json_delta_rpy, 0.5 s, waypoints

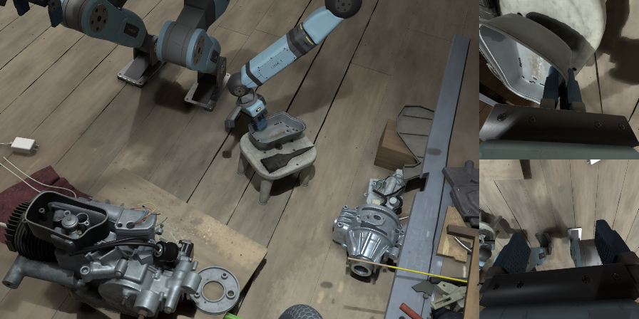R 479 -99 619, 0 0 -100, 0 -100 0, 94. L 204 465 214, -9 47 -88, -53 -77 -36, 7. Camera 1377 787 1451, -62 -20 -76, -39 92 7

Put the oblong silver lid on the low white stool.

{"right": {"position": {"x": 0.1, "y": -0.1, "z": 0.0}}, "left": {"position": {"x": 2.7, "y": -0.6, "z": -14.5}, "rotation": {"roll": 0.2, "pitch": 0.0, "yaw": 0.0}, "grip": 0.00}}
